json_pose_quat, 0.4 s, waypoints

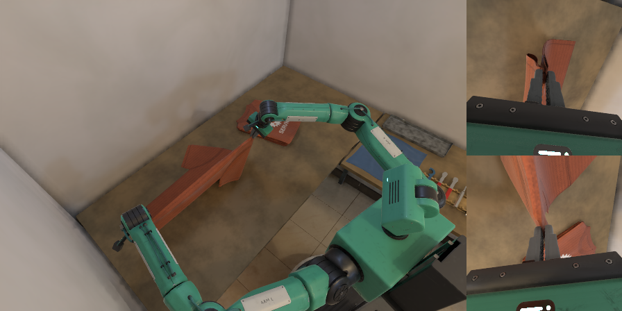R 732 42 244, 35 8 -93, 91 20 36, 4. L 592 672 243, 34 8 -94, 92 20 35, 7. Base. Camera 10 610 1242, 53 -33 -78, -56 -83 -3
{"right": {"position": [0.732, 0.042, 0.244], "rotation": [0.112, 0.616, 0.767, 0.142], "gripper": 0.004}, "left": {"position": [0.592, 0.672, 0.243], "rotation": [0.111, 0.617, 0.767, 0.138], "gripper": 0.007}, "base": [0.000, 0.000, 0.000]}

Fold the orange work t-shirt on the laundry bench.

{"right": {"position": [0.702, 0.036, 0.217], "rotation": [0.121, 0.614, 0.766, 0.151], "gripper": 0.002}, "left": {"position": [0.562, 0.666, 0.216], "rotation": [0.118, 0.616, 0.765, 0.148]}}
